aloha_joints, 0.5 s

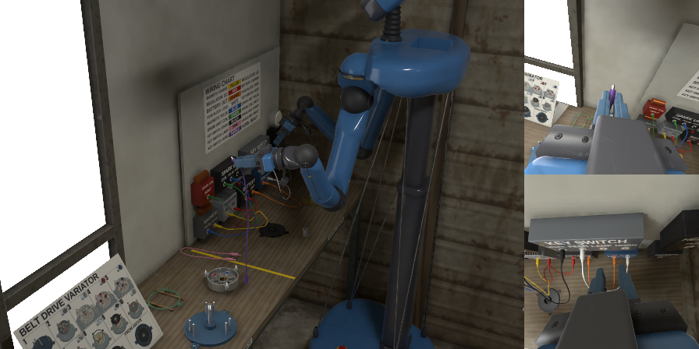R joints -10 7 124 0 -98 0, 541 -138 271, 54 9 -84, 16 -99 0, 26. L joints 84 21 123 70 -91 -34, 333 631 497, 96 17 -21, 17 -99 0, 11. Torso joints 788. Base. Camera -502 2209 1256, 39 -82 -41, -90 -43 1
[1.472, 0.371, 2.152, 1.230, -1.590, -0.590, 0.11, -0.167, 0.129, 2.162, -0.002, -1.716, 0.003, 0.27, 0.788, 0.000, 0.000, 0.000]

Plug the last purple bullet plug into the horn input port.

[1.408, 0.479, 2.167, 1.258, -1.581, -0.473, 0.00, -0.147, 0.111, 2.186, 0.073, -1.715, 0.207, 0.42, 0.788, 0.000, 0.000, 0.000]
